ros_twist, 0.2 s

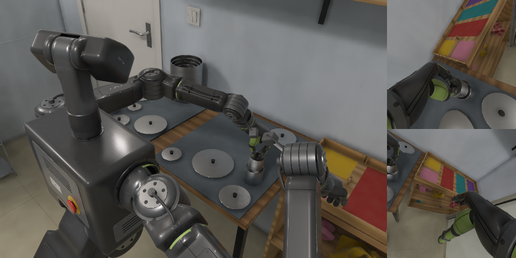R 311 -428 1070, 0 0 -100, 96 -29 0, 96, tips 15 -12 123, 21 106 124, 4 106 125, -13 107 122, -28 104 102. L 524 -171 940, -1 2 -100, -85 52 2, 5, tips 14 -38 124, 24 -53 125, 6 -61 126, -10 -43 56, -22 -42 51. Base. Camera -213 -526 1611, 60 54 -59, 68 -74 2

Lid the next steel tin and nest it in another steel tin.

right_twist: {linear: {x: 0.000, y: 0.000, z: 0.000}, angular: {x: 0.00, y: 0.00, z: 0.00}}
right_gripper: {position: 0.096}
right_thumb: {thumb_x: 0.000, thumb_y: 0.000, thumb_z: 0.000}
right_index: {index_x: 0.000, index_y: 0.000, index_z: 0.000}
right_middle: {middle_x: 0.000, middle_y: 0.000, middle_z: 0.000}
right_ring: {ring_x: 0.000, ring_y: 0.000, ring_z: 0.000}
right_little: {little_x: 0.000, little_y: 0.000, little_z: 0.000}
left_twist: {linear: {x: -0.001, y: 0.001, z: -0.033}, angular: {x: 0.00, y: 0.00, z: 0.00}}
left_gripper: {position: 0.000}
left_thumb: {thumb_x: 0.000, thumb_y: 0.000, thumb_z: 0.000}
left_index: {index_x: 0.000, index_y: 0.000, index_z: 0.000}
left_middle: {middle_x: 0.000, middle_y: 0.000, middle_z: 0.000}
left_ring: {ring_x: 0.000, ring_y: 0.000, ring_z: 0.000}
left_little: {little_x: 0.000, little_y: 0.000, little_z: 0.000}
cmd_vel: {linear: {x: 0.000, y: 0.000}, angular: {z: 0.00}}
